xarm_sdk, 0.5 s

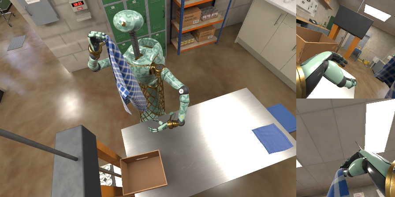R 328 58 783, -9 95 31, 34 -26 90, 0, tips 11 33 105, 18 41 105, 4 37 105. L 400 270 184, -7 -97 -24, -100 7 0, 50, tips 12 -8 104, 18 -71 105, 4 -70 105. Camera 722 527 1122, -44 -34 -83, -46 88 -11
right.set_servo_cartesian([328.3, 58.0, 783.0, 71.2, -17.2, -168.8])
right.set_gripper_position(0)
right.move_thumb(11.1, 32.8, 105.4)
right.move_index(18.1, 40.8, 105.0)
right.move_middle(3.5, 37.4, 104.9)
left.set_servo_cartesian([400.2, 270.1, 184.2, -179.5, -75.9, -94.7])
left.set_gripper_position(529)
left.move_thumb(12.3, -7.9, 104.4)
left.move_index(18.0, -70.9, 105.0)
left.move_middle(3.7, -70.4, 105.3)

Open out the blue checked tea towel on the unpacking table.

right.set_servo_cartesian([311.4, 67.0, 783.9, 70.9, -17.2, -158.0])
right.move_thumb(15.4, 57.8, 94.4)
right.move_index(15.7, 25.4, 97.2)
right.move_middle(4.3, 31.0, 101.1)
left.set_servo_cartesian([409.5, 271.9, 183.2, -180.2, -76.0, -100.1])
left.move_thumb(12.4, -7.6, 104.6)
left.move_index(17.2, -71.7, 105.1)
left.move_middle(3.4, -69.9, 105.5)
